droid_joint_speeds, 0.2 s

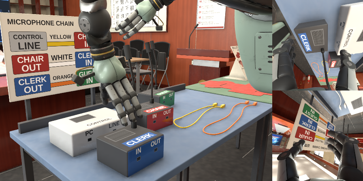R joints 115 47 -101 105 -45 -5 9, 692 -109 1157, 66 45 -60, -69 68 -25, 65, tips 0 -46 145, 23 37 146, 0 37 146, -23 37 146. L joints 112 47 -113 124 -61 12 -24, 442 141 941, 0 -26 -96, 98 -19 5, 126, tips 0 76 145, 23 -74 147, 0 -74 147, -23 -74 147. Torso joints 706. Base. Camera -50 552 1135, 69 -68 -22, -70 -71 0

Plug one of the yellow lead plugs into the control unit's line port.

[0.00, 0.00, 0.00, 0.00, 0.00, 0.00, 0.00, 0.55, 0.000, 0.013, 0.000, 0.000, -0.014, 0.000, 0.000, -0.014, 0.000, 0.000, -0.014, 0.000, -0.34, -0.19, -0.01, 0.09, 0.13, -0.44, 0.76, 0.00, 0.000, 0.000, 0.000, 0.000, 0.000, 0.000, 0.000, 0.000, 0.000, 0.000, 0.000, 0.000, 0.000, 0.000, 0.000, 0.00]
